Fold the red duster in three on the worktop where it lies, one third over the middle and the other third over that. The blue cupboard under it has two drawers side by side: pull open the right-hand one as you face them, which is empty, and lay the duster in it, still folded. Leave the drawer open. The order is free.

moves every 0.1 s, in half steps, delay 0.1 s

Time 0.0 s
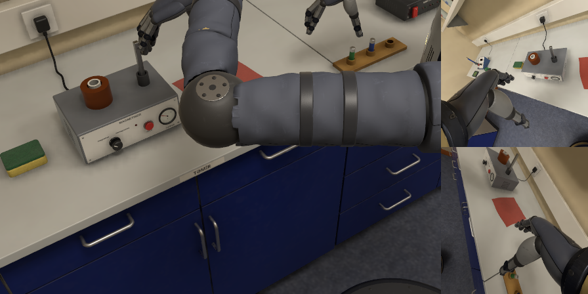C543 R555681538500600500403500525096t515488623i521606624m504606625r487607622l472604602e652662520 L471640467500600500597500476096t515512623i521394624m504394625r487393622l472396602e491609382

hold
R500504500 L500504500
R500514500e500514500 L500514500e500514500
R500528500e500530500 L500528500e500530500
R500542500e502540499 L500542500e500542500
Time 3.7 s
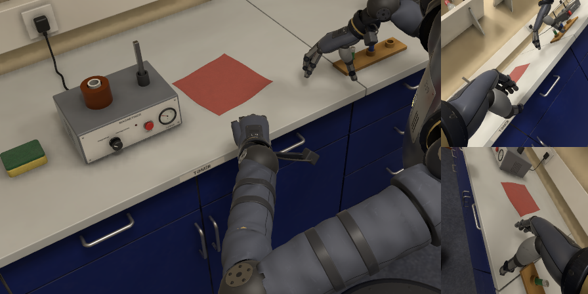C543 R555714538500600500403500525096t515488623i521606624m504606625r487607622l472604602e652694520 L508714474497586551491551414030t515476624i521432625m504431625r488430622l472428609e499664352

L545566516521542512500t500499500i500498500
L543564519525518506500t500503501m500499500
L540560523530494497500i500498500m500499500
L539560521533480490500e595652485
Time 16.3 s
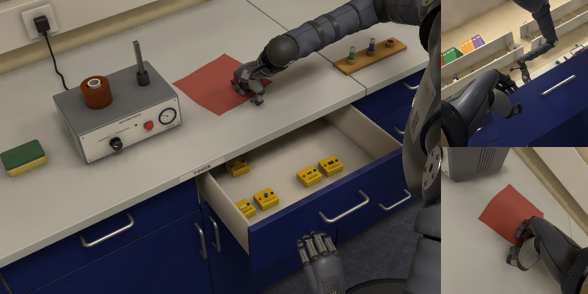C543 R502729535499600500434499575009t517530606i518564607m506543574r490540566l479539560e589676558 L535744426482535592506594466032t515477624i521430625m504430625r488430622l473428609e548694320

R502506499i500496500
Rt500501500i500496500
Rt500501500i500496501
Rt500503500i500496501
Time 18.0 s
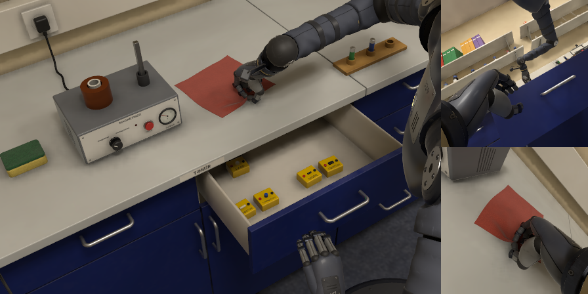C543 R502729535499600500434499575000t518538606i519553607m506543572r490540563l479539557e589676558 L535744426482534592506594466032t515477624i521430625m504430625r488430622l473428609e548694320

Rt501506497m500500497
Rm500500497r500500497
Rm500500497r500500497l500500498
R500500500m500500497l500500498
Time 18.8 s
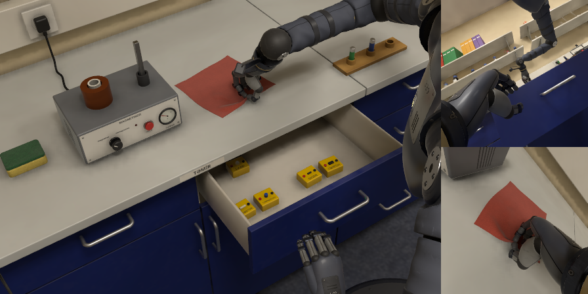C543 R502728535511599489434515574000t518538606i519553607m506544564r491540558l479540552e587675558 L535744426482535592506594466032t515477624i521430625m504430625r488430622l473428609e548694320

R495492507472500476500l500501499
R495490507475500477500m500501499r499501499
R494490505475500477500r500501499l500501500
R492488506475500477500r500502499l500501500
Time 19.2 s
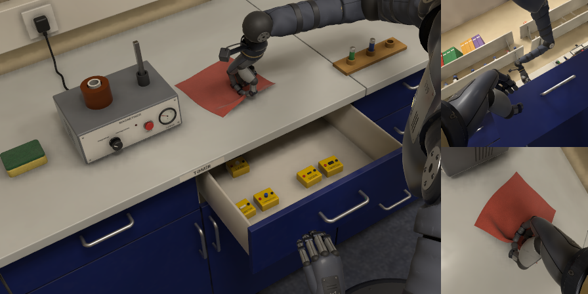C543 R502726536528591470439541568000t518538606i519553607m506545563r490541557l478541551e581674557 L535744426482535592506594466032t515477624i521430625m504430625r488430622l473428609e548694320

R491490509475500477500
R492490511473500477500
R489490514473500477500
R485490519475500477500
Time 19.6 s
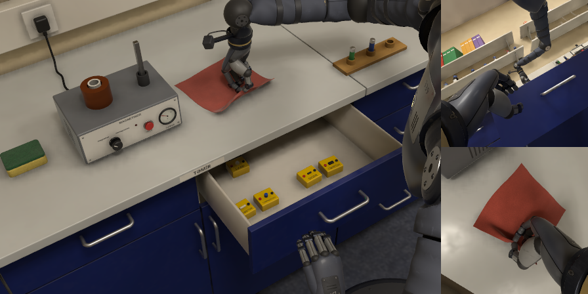C543 R501724537541580455447560559000t518538606i519553607m506545563r490543556l478542551e575674555 L535744426482535592506594466032t515477624i521430625m504430625r488430622l473428609e548694320

R477490522479500479500
R473492527484500486500
R474494528492500493500
R475496530502500499500
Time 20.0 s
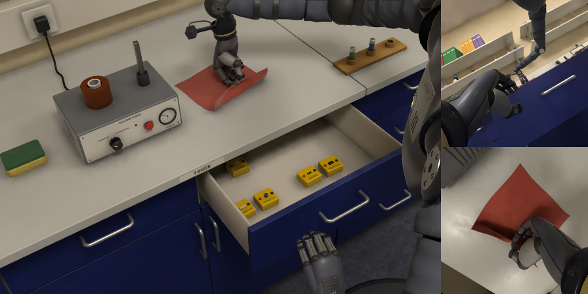C543 R495721543551566444456575549000t517538606i519553607m506545563r490543556l478542551e562672550 L535744426482535592507594466032t515477624i521430625m504430625r488430622l473428609e548694320

R475498530511500508500
R472498529516500514500
R474500528520500517500
R474504528520500519500
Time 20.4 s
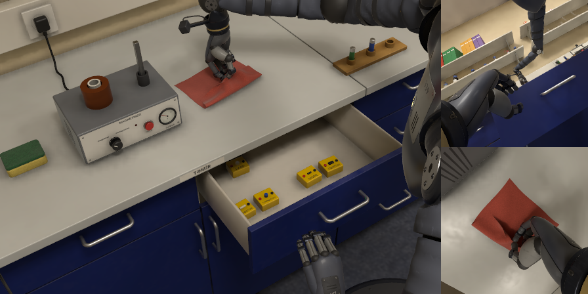C543 R489721549545575451450566556000t517538606i519553607m506545563r490543556l478542551e560670549 L535744426482535592507594466032t515477624i521430625m504430625r488430622l473428609e548694320

R476506528520500517500
R477506527517500516500
R486504516512500510500
R495502504504500505500
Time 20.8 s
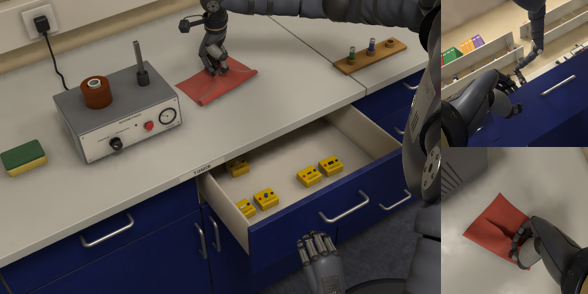C543 R485723555537584461444554563000t517538606i519553607m506545563r490543556l478542551e561670550 L535744426482535592506594466032t515477624i521430625m504430625r488430622l473428609e548694320

hold
R500500500
hold
hold
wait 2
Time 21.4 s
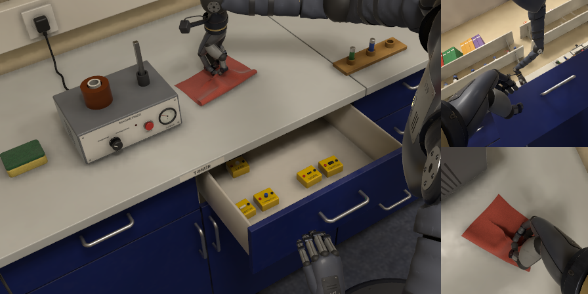C543 R484723555536585461443553563000t517538606i519553607m506545563r490543556l478542551e561670550 L535744427482535592506594466032t515477624i521430625m504430625r488430622l473428609e548694320

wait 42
Rt501504497i501497498m500500501r500500501l500500501
Rt500499499i499503500m500498504r500499504
Rt500494501i498508501m500500508r500498508l501497505
Rt500493501i498509501m500499510r500498505l501498504
hold
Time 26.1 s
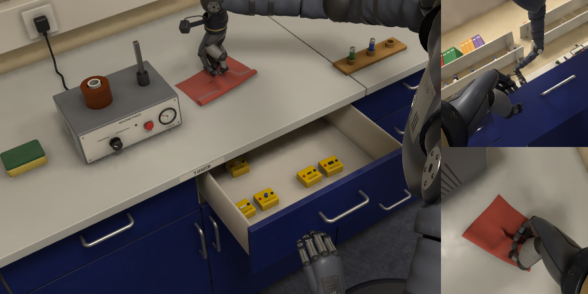C543 R484723555536585461443553563003t517534606i518560608m506544570r490541563l479539555e561670550 L535744426482535592506594466032t515477624i521430625m504430625r488430622l473428609e548694320

Rr500500502l500500502
hold
Rr500500502l500500502
Rr500500502
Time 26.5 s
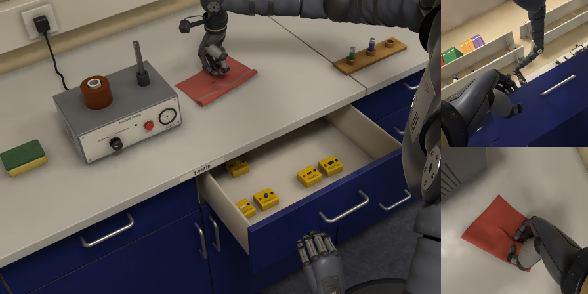C543 R484723555536585461443553563007t517531607i518562608m506543574r490541565l478540558e561670550 L535744426482535592506594466032t515477624i521430625m504430625r488430622l473428609e548694320

Rl500500502
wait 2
R497488504509502509500t500497500i500503500l501500501
R493476508520502517500
R488470517528500526500e536490524
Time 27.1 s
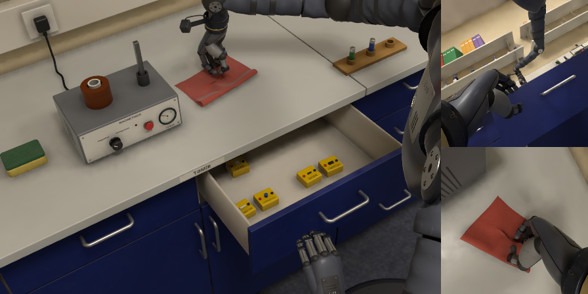C543 R483721556530589467441545567010t517529607i518565608m506543574r490541566l479539559e564670552 L535744427482535592507594466032t515477624i521430625m504430625r488430622l473428609e548694320

R482472522533500531500
R472480534534500532500
R462492541533500531500
R464500540528500524500
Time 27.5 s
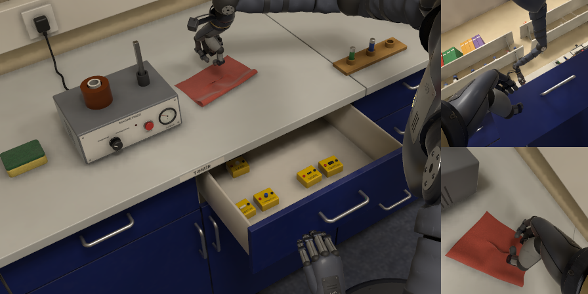C543 R477717564509599491434513574011t517528607i518565608m506543574r490541566l479539560e570669555 L535744426482535592506594466032t515477624i521430625m504430625r488430622l473428609e548695320

R474502528520500519500
R487502515
hold
R500498500501500502500
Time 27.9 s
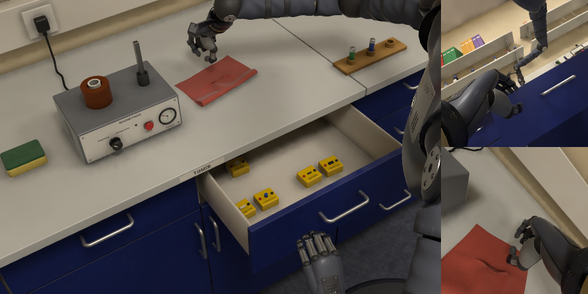C543 R473717568501600500433501575011t517528607i518565608m506543574r490541566l479539560e570670555 L535744426482535592506594466032t515477624i521430625m504430625r488430622l473428609e548694320

hold
R500500500
R500504500
R496518502
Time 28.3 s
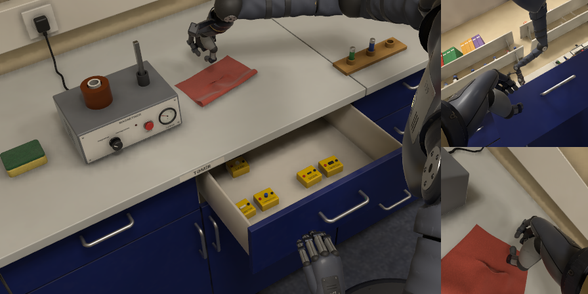C543 R473717568500600500433500575011t517528607i518565608m506543574r490541566l479539560e571670555 L535744426482535592506594466032t515477624i521430625m504430625r488430622l473428609e548694320

R493534504
R495540503
R496536502
R500532500
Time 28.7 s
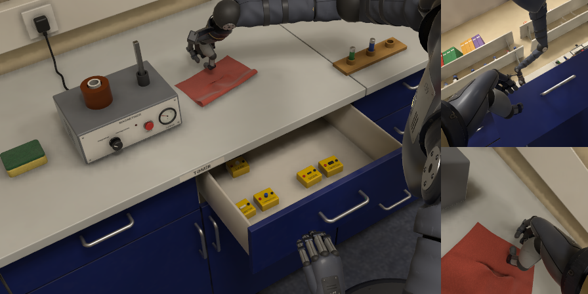C543 R471725569500600500433500575011t517528607i518565608m506543574r490541566l479539560e569673553 L535744427482535592507594466032t515477624i521430625m504430625r488430622l473428609e548695320

R500528500
R500516500
R500506500
hold
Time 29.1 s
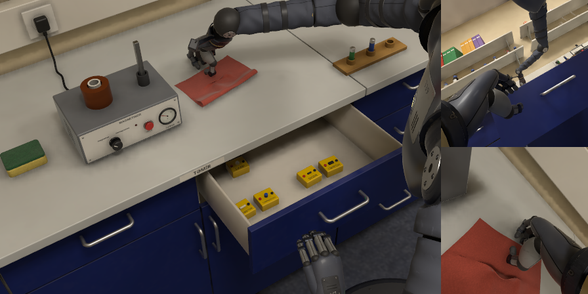C543 R471729569500600500433500575011t517528607i518565608m506543574r490541566l479539560e569675552 L535744426482535592507594466032t515477624i521430625m504430625r488430622l473428609e548694320

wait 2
R500502500
R500504500
hold
R500506500
hold
Ri499501500
hold
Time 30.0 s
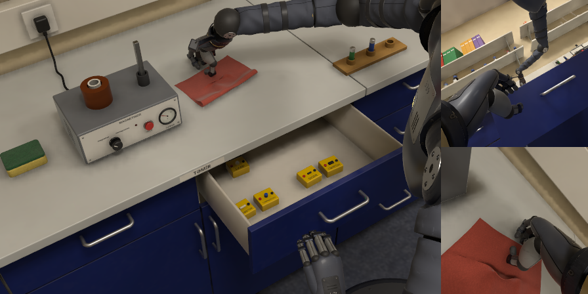C543 R471729569500600500433500575011t517529606i517566607m506543574r490541566l479539560e569675552 L535744426482534592506594466032t515477624i521430625m504430625r488430622l473428609e548695320

hold
R500506500t500505500i500496500
hold
Ri500495500
Ri500496501
Ri500496501
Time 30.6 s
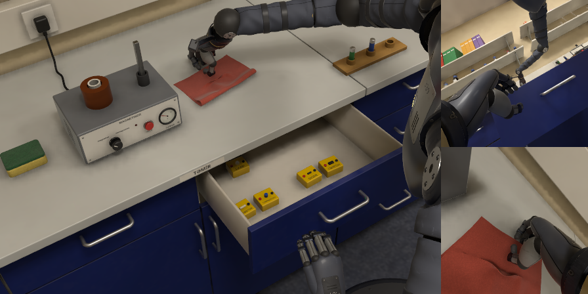C543 R471729569500600500433500575004t517533606i518561607m506543574r490541566l479539560e569675552 L535744426482534592506594466032t515477624i521430625m504430625r488430622l473428609e548695320

Rt500501501i500496501
Rt500502500i500495500
R502508499t500503500
Rt500503500i500495500
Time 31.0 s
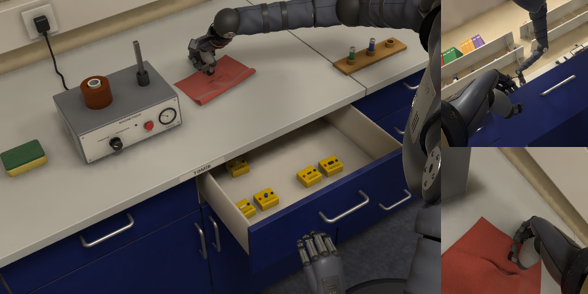C543 R471729569499600500433499575000t517535606i518557608m506543574r490541566l479539560e569675552 L535744426482534592506594466032t515477624i521430625m504430625r488430622l473428609e548695320

Rt500503500i500496500
Ri500496500
Rt500502500i500496500
Rt500503500
Ri500496500
Rt500504500i501496499
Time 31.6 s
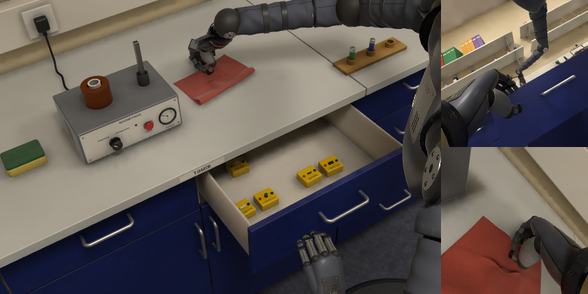C543 R471729569499600500433499575000t517538606i519553608m506543574r490541566l479539559e569675552 L535744426482534592506594466032t515477624i521430625m504430625r488430622l473428609e548695320

Rt500501499i500498499
Rt501504498i501496498m500500499r500500499l500500499
Rt501506496i501494496m500500497r500500497l500500497
Rt501507497
Ri501494497m500500497r500500497
Rm500500497r500500497l501501498
Rm500500497l501501498
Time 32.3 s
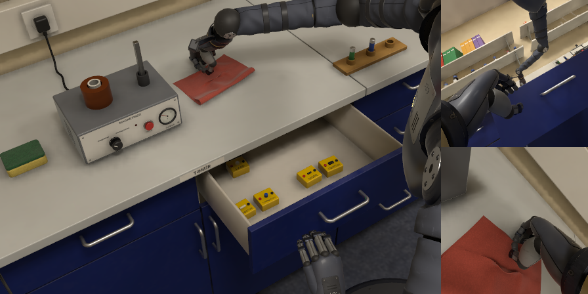C543 R471729569499600500433499575000t517539606i519552607m506543570r490541562l479540556e569675552 L535744426482534592506594466032t515477624i521430625m504430625r488430622l473428609e548695320

Rm500500497r500500497l501501498
R505494496504500503500m500500497r500500497l500500498
R512482488513500509500m500500497l500500498
R519474480521500516500m500500497r500501497l500500498
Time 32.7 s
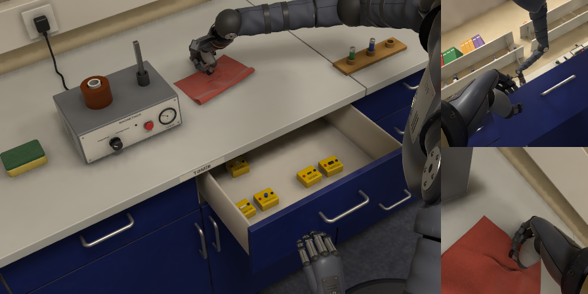C543 R472727568497600505434494575000t517539606i519552608m507543566r490541559l479540553e572675553 L535744427482535592507594466032t515477624i521430625m504430625r488430622l473428609e548695320

R525478474524500522500l500501498
R524484472526500525500m500501498
R521490474528500524500r500501499l500501499
R518494478528500524500m500501499
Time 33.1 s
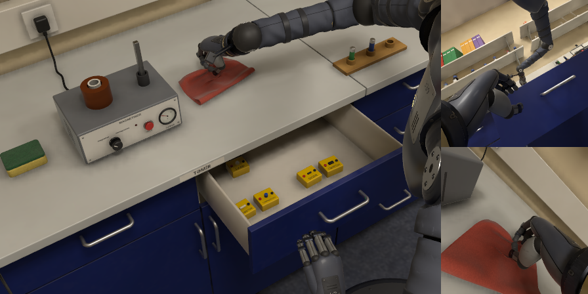C543 R477723563480595524437469571000t517539606i519552608m507544563r490542557l478541552e581677555 L535744426482534592506594466032t515477624i521430625m504430625r488430622l473428609e548694320

R517496480528500524500m500501499r499501499
R516496483528500524500r499501499
R514496484527500523500
R510498488520498517500
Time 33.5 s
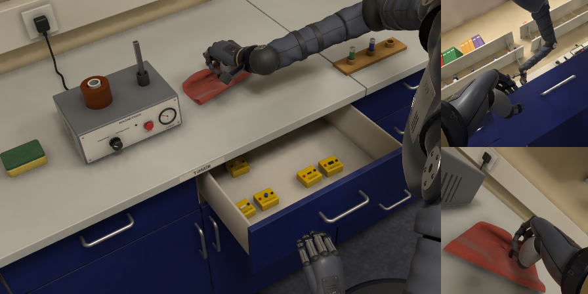C543 R480722560464583542444445562000t517539606i519552608m507545563r490543556l478542551e585681554 L535744426482535592506594466032t515477624i521430625m504430625r488430622l473428609e548694320

R504500494509500509500
hold
R500500500500500500500
hold
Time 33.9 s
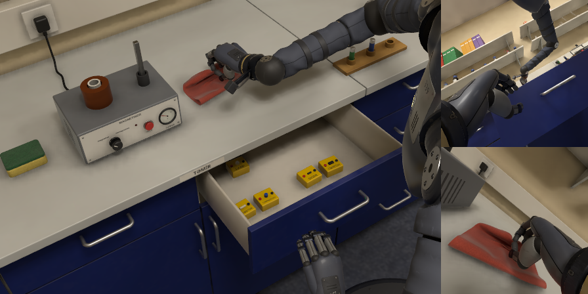C543 R480721559460580545446440559000t517539606i519552608m507545563r490543556l478542551e586682554 L535744426482535592506594466032t515477624i521430625m504430625r488430622l473428609e548694320

hold
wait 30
R506506495492500493500
R514510487484500486500e503484510
R518508482481498485500
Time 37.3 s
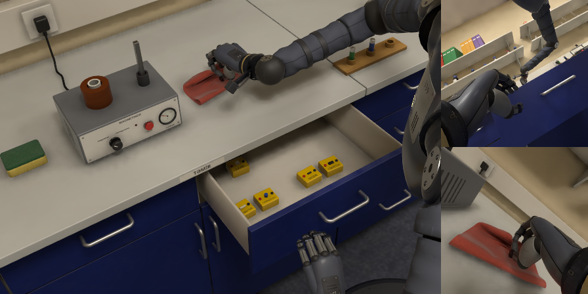C543 R481723558463583542444444562000t517539606i519552608m507545563r490543556l478542551e586681555 L535744426482535592507594466032t515477624i521430625m504430625r488430622l473428609e548694320

R518506482481500485500
R518506482480500481500
R514502484478500477500
R514502487476500478500
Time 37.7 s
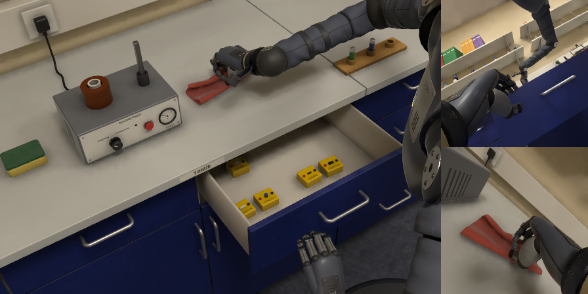C543 R485724554474592529438462569000t517539606i519552608m507545563r490543556l478542551e587678556 L535744426482534592506594466032t515477624i521430625m504430625r488430622l473428609e548694320

R510502488477500480500
R505502493487500486500
R501500497
hold
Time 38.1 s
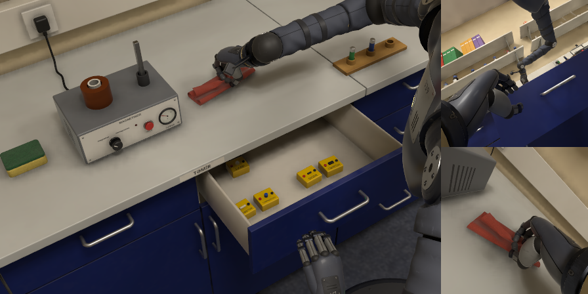C543 R487725552486598516435478572000t517539606i519552608m507545563r490543556l478542551e586677557 L535744427482535592506594466032t515477624i521430625m504430625r488430622l473428609e548694320

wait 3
Rt501506497
Rt500502498i500499498m500500502r500499502l500500501
Rt500496500i499506500m500500505r500499504l501498506
Rt500493501i499510500m500499510r500498508l501498507
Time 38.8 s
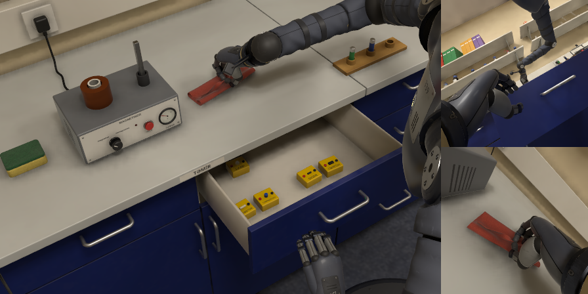C543 R487725552486598517435478572000t517538606i519554607m507545564r490542558l478541553e586677557 L535744426482535592506594466032t515477624i521430625m504430625r488430622l473428609e548694320

Rt501492501i499510500m500499509
Rt500495500i499505500r500499505l500499504
Rm500500503l500500502
Rr500500502l500500501
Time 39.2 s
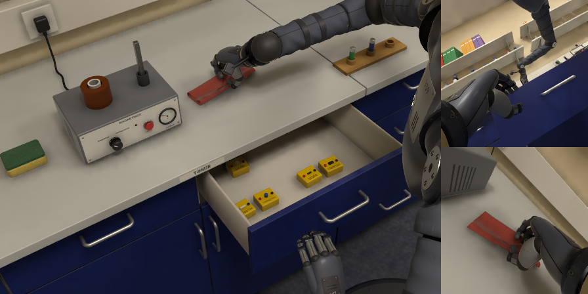C543 R487725551486598517435478572008t518531606i518563607m507544573r490540565l479539559e586677557 L535744426482535592506594466032t515477624i521430625m504430625r488430622l473428609e548694320

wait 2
R510498488497500499500t499494500i499506500
R520496477494500496500t499491502i499509500
R525488474493500495500
R524478477493498495500t500496500
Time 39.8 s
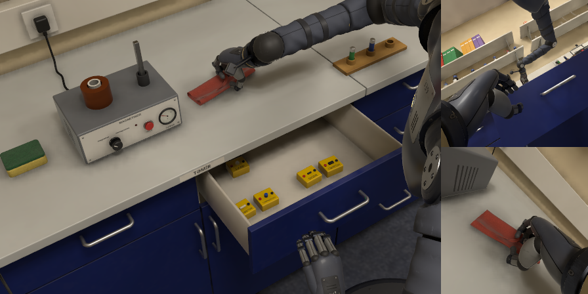C543 R490724548487598514434481573017t517525607i517569608m507544574r490540566l478539560e587676557 L535744426482535592507594466032t515477624i521430625m504430625r488430622l473428609e548694320

R520476495495480494500
R515478513497460495500
R512480525497448495500
R512480530497444495500
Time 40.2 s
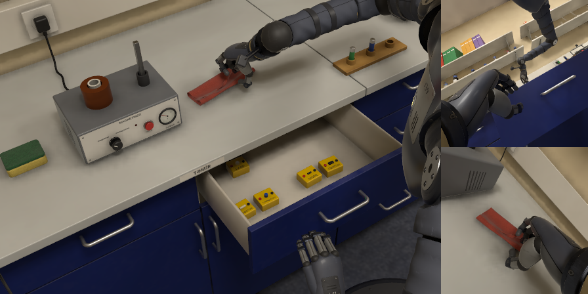C543 R494720548489599509421486559021t517522606i517572608m507544574r490540566l478539560e595668562 L535744426482534592507594466032t515477624i521430625m504430625r488430622l473428609e548694320

R511482532496442497500
R510484533496442497500
R509488531498442496500
R509492531499444498500
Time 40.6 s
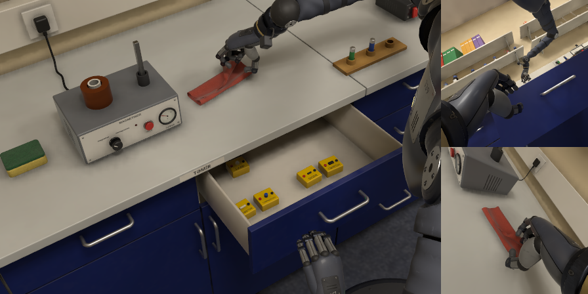C543 R496717553490599503404490526021t517522606i517572608m507544574r490540566l478539560e602659565 L535744426482534592506594466032t515477624i521430625m504430625r488430622l473428609e548694320

R509496531499446498500
R508500530499446498500
R508504530499444498500
R508506530501444497500
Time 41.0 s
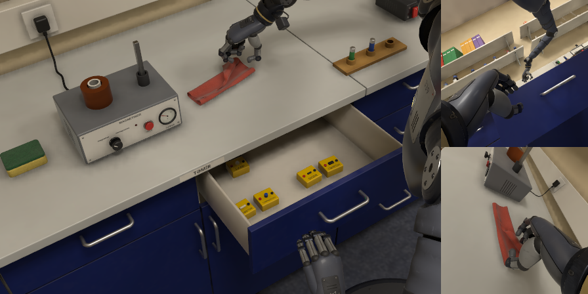C543 R498716560492600499401492486021t517522606i517572608m507544574r490540566l478539560e603655566 L535744427482534592506594466032t515477624i521430625m504430625r488430622l473428609e548694320

R507504528502444499500
R508504525500444500500
R506502522499452498500
R505502515499464498500
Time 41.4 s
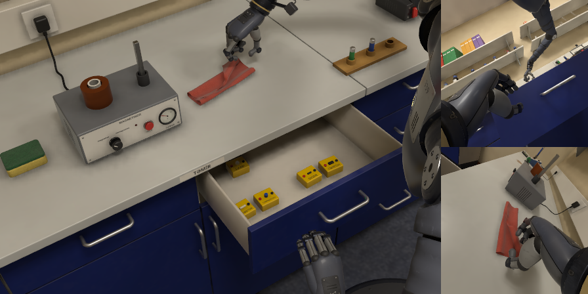C543 R500717566494600496418493444021t517522606i517572608m507544574r490540566l478539560e595661565 L535744427482535592506594466032t515477624i521430625m504430625r488430622l473428609e548694320

R504502507502480499500
R502500504502492499500
hold
R500500500500500500500
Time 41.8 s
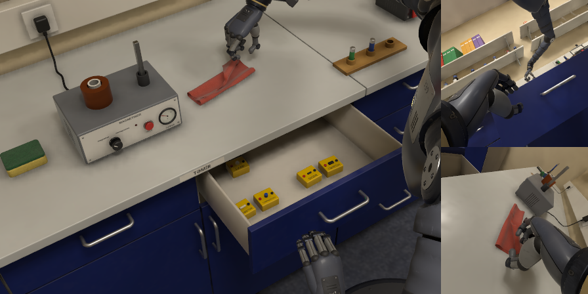C543 R501717568496600496426494433021t517522606i517572608m507544574r490540566l478539560e592662564 L535744426482535592506594466032t515477624i521430625m504430625r488430622l473428609e548694320

Rt500502500i500498500
R485500501502500499500t500505500i500495500
R465500501503500496500e461504493
R445502502505500496500i500496500e438508486
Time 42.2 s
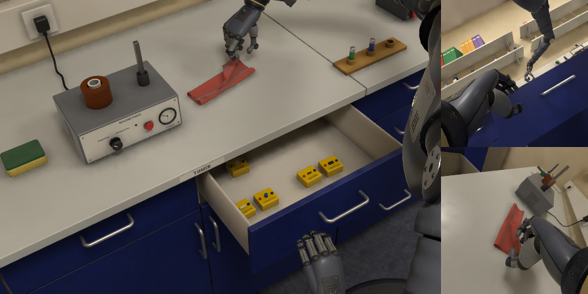C543 R498717568496600496426495433015t517526606i517568608m507544574r490540566l478539560e588662563 L536744427482535592506594466032t515477624i521430625m504430625r488430622l473428609e548695320

R434502506506500495500i500498500e423506480
R439500503505500496500i500499500
R453498503504500498500t500499499i500497499m500499499r500500499
R472500502504500498500t500499500i500499500m500499500r501500500
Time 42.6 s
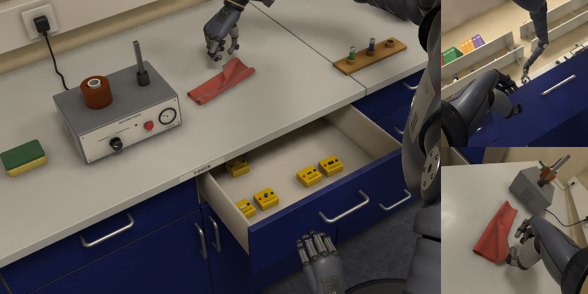C543 R485717569499600499426499433013t517527606i517566608m507544574r490540566l478539560e573663559 L535744426482535592507594466032t515477624i521430625m504430625r488430622l473428609e548695320

Rt500501499i500497499m500500499r500500499
Rt501501500i500501500m500500501r500500501
hold
hold
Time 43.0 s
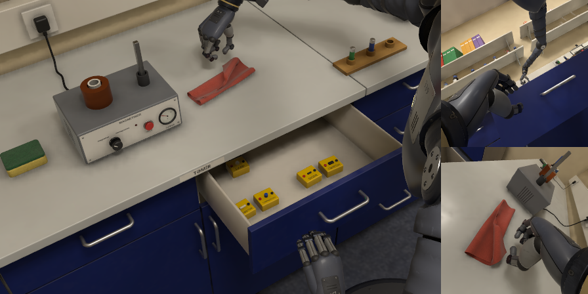C543 R484718570500600500426500433011t518528606i518565607m507543574r490540566l479539560e572663558 L535744426482535592506594466032t515477624i521430625m504430625r488430622l473428609e548695320

R504512503
R509530505
R511538504498502501500
R508534503
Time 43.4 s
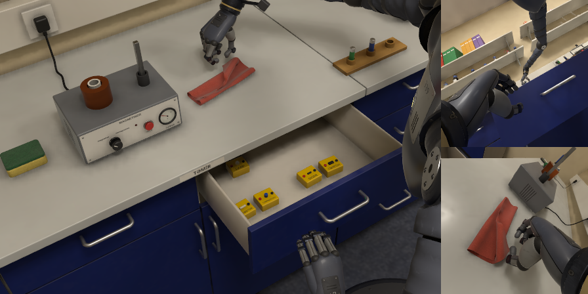C543 R485723570500600500425500433012t518528606i518566607m507543575r490540566l479539560e572665558 L535744426482535592507594466032t515477624i521430625m504430625r488430622l473428609e548695320

R504530503
R500528500
R500520500
hold
